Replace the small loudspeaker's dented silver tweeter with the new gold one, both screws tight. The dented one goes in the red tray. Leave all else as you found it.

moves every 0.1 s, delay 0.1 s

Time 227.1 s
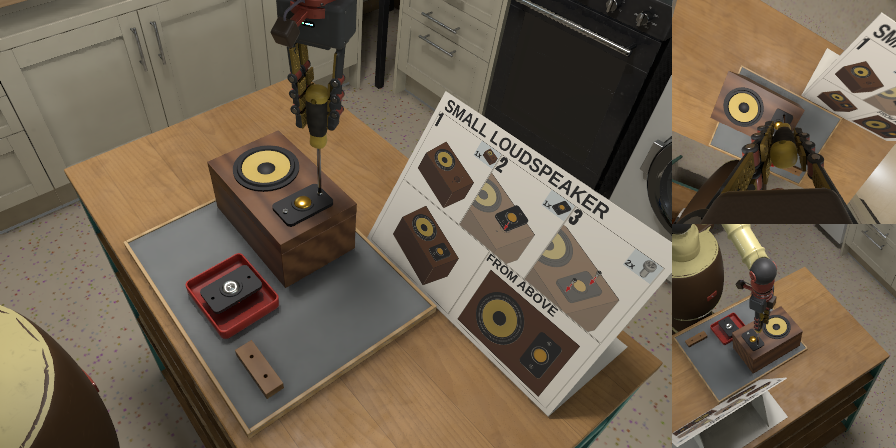C548 R494625417502600499585498448031e414531360

R501500497501561500500
R500500497500561500500
R499500498500560500500
R498500497500560500500
R498500497501560500500
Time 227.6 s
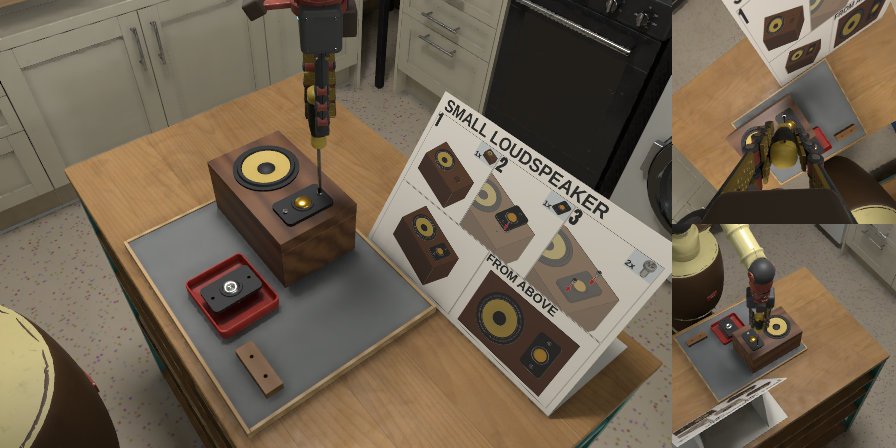C548 R494625419501600498495498400031e414531360

R498500497501560500500
R498500498501561500500
R497500499500561500500
R497500499500560500500
R497500499501560499500
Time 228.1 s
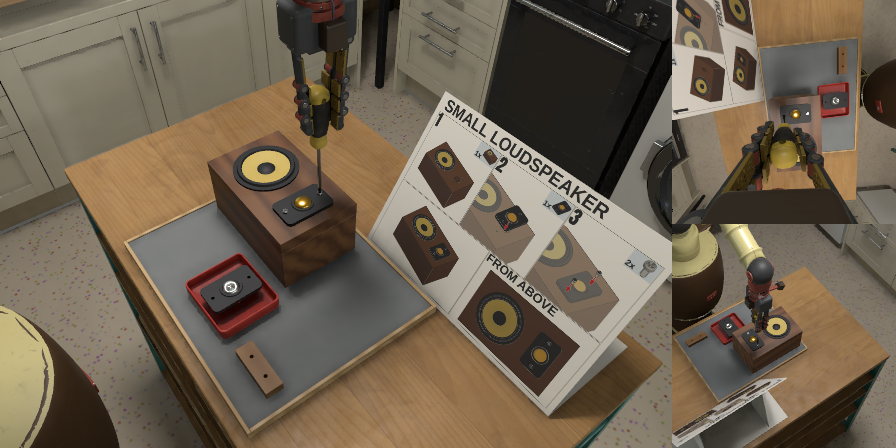C548 R496625421498600497410497457031e414531359

R497499498501556499500
R497496498501537499500
R499492499500511500500
R500491500500479500500
R501494500500454500500
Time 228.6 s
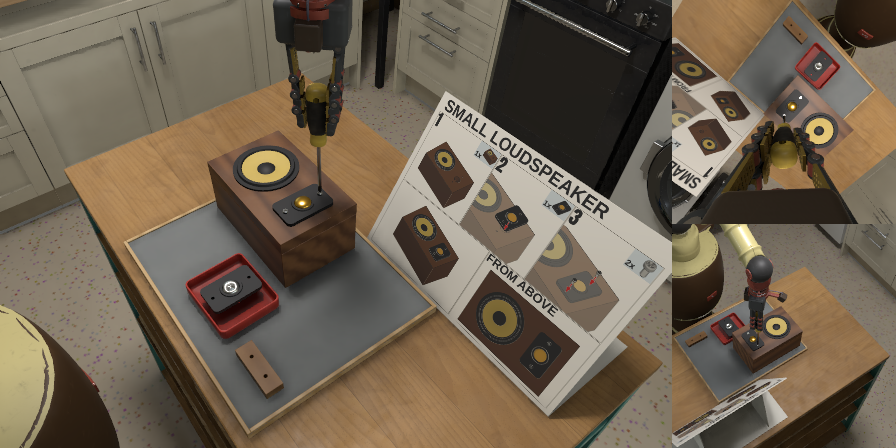C548 R497624420498600499401498515031e413530358

R501498500500443500500
R501498500500441500500
R501498500500441500500
R501498500500440500500
R500498501500440500500
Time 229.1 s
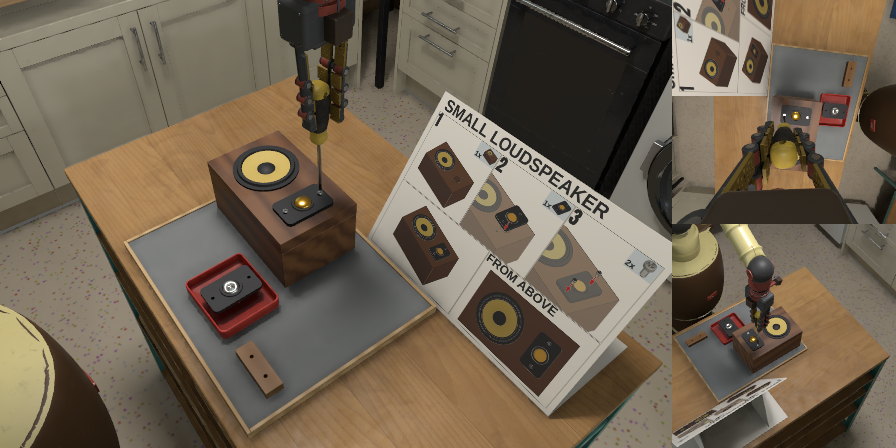C548 R495623420500600498444498417031e414530359

R499498501500441500500
R499498501500441500500
R499499501500440500500
R498499502500440500500
R498498502500441500500
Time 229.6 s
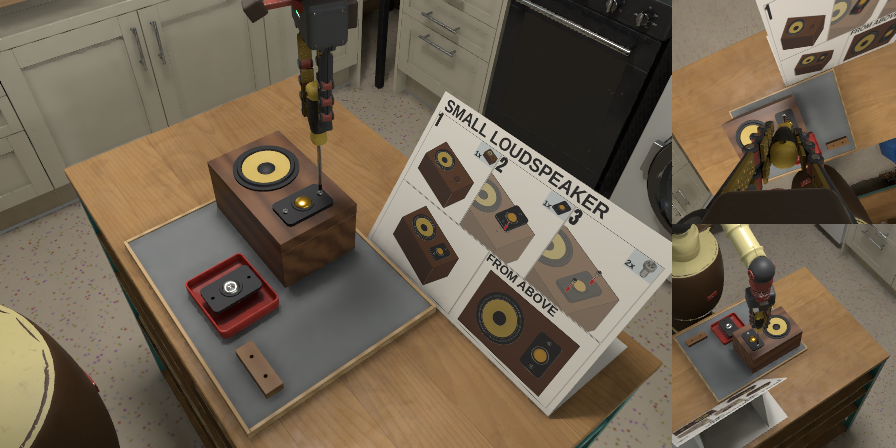C548 R494623418502600499537498407031e414530359

R497498501500441500500
R497498500500440500500
R497499499500440500500
R497499499500440500500
R497499500500441500500
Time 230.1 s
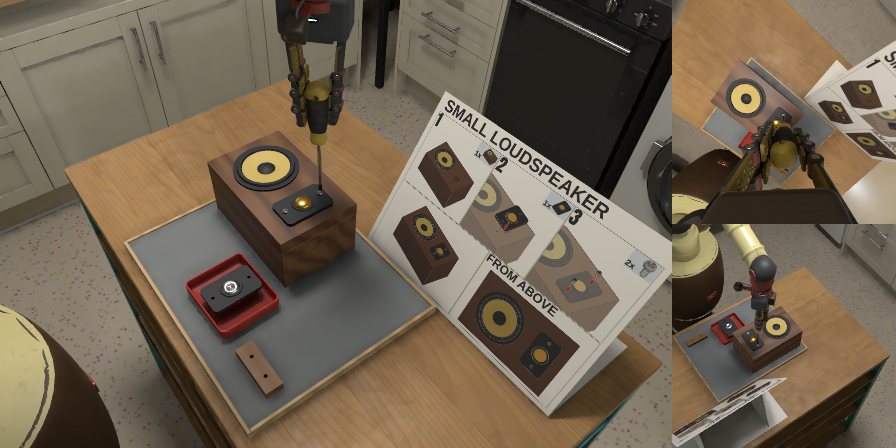C548 R495624416502600501599498487031e413530359

R497499500500441500500
R497499498500440500500
R497499497500440500500
R497498497501441500500
R498499497500445500500
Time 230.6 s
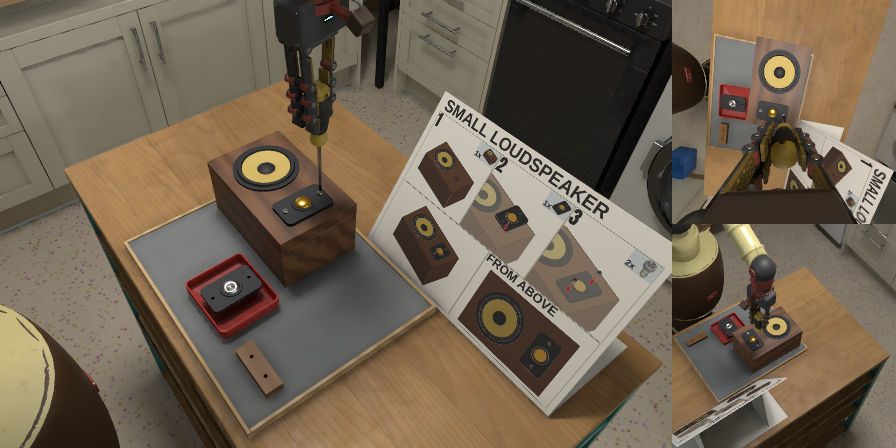C548 R497624416500600502559499581031e413530359

R499502498500464500500
R499504499
R499503499
hold
hold
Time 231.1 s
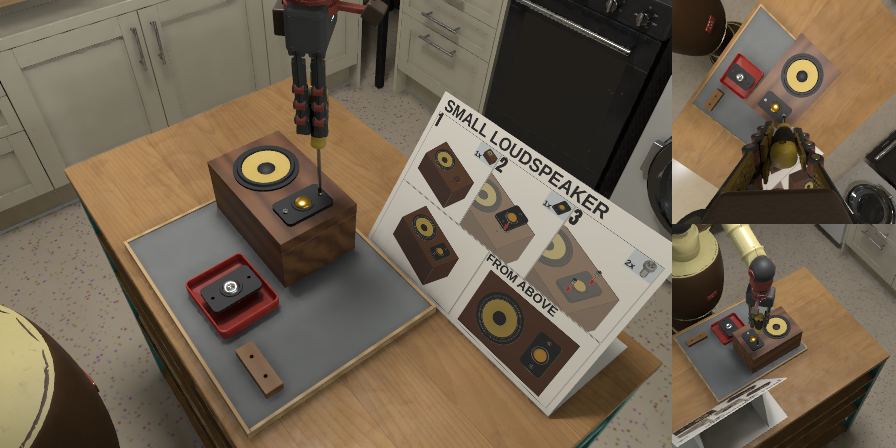C548 R498625417499600502520499598031e413530359

R499500500500523500500
R499500501500547500500
R500500501500559500500
R500500500501560500500
R501500500501561500500
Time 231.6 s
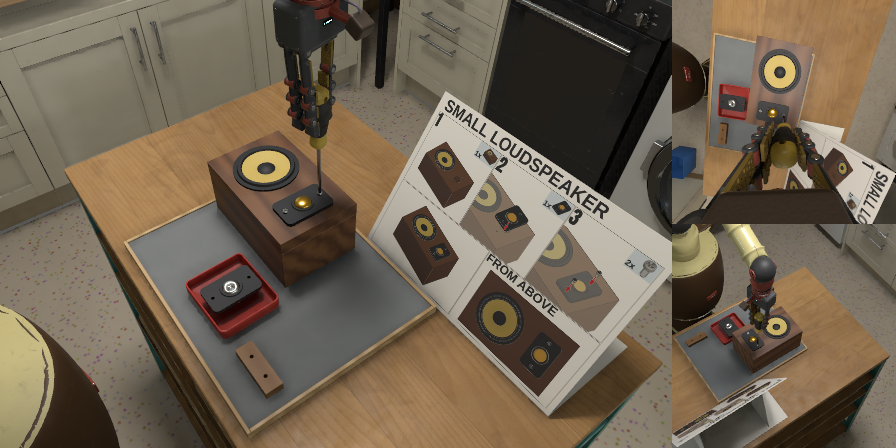C548 R497625416501600501574499567031e413530359

R501500500501561500500
R502500500500561500500
R502500499500561500500
R501500499501560500500
R501500498501560499500
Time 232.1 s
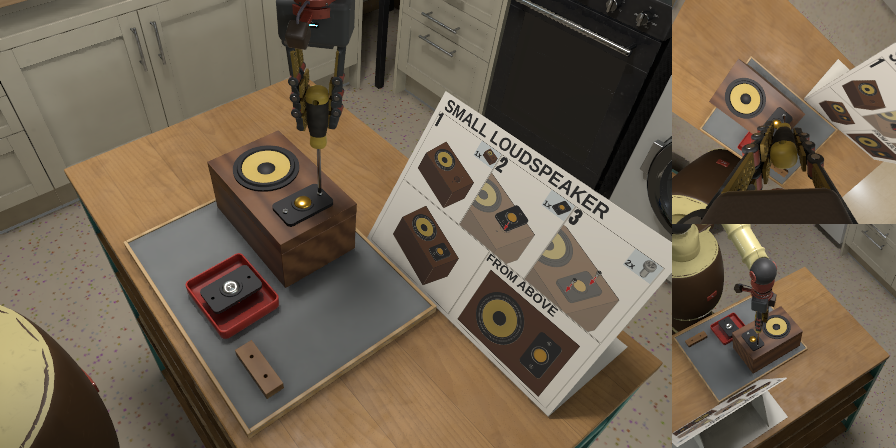C548 R494625416502600500594498467031e414531360

R500500497501561499500
R501500497500561500500
R501500498500560500500
R500500498500560500500
R499500497500560499500
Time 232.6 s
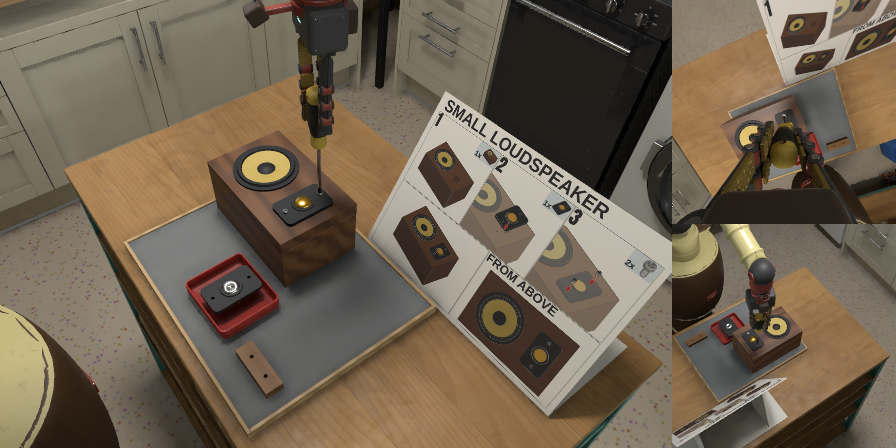C548 R494625419501600498516498401031e415531360

R499500497501560499500
R499500497501560499500
R499500498500560499500
R498500498500560499500
R497500498500560499500
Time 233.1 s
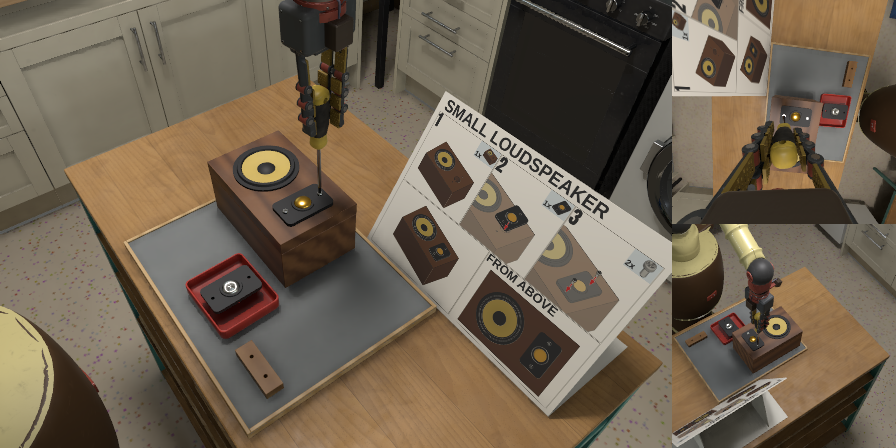C548 R495625421499600497421497439031e414531359

R497500498500560499500
R497500499500556499500
R498496499500537499500
R499492499500511499500
R501492499501479499500
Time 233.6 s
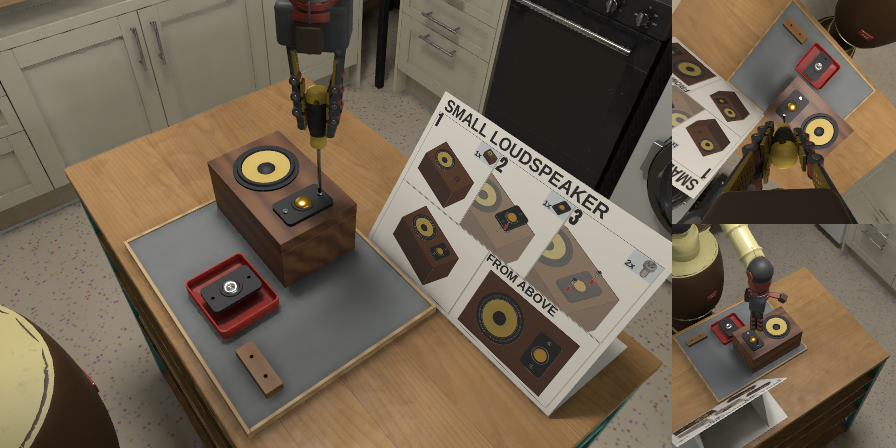C548 R497625420498600499402498519031e413530359

R501495499501454500500
R501498500500443500500
R501498501500441500500
R500498501500441500500
R500498500500440500500
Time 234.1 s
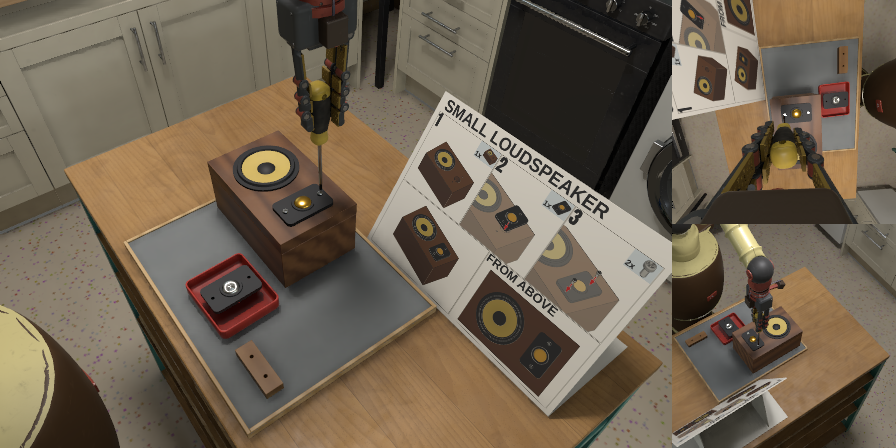C548 R495624421499600498421498439031e413530359

R500498501500440500500
R500498501500441500500
R499498502500441500500
R498498501500440500500
R497498501500440500500
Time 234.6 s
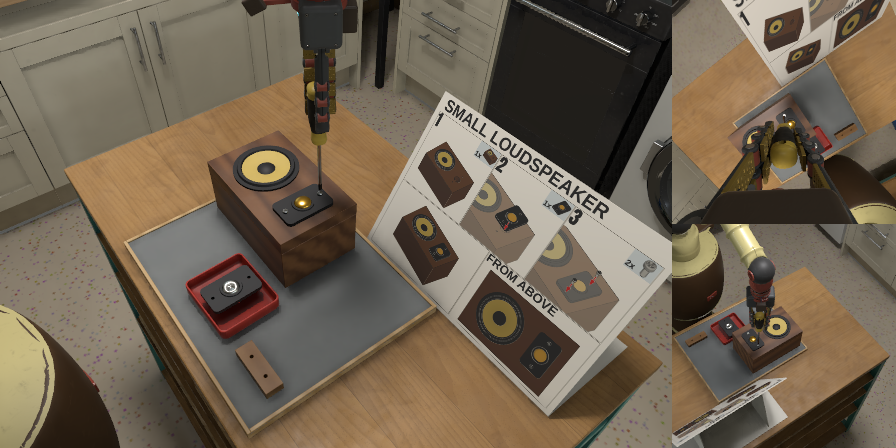C548 R494624419501600498516498401031e414531359

R497498501500441500500
R497499501500441500500
R497499500500440500500
R497499499500440500500
R497498499501441500500
